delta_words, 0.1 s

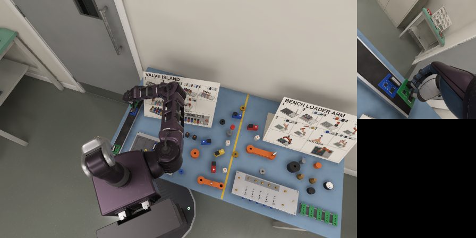R -320 1168 639, 13 98 18, -94 7 34, 8, tips 13 28 104, 19 49 105, 6 48 105, -8 35 49, -18 34 43. Base. Camera 2076, -3 91 41, 100 3 0

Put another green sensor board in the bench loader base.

R left 17 up 4 near 50 cw 1 close 8t501512496i499495498m499493497r500501498l500500500 B500500500
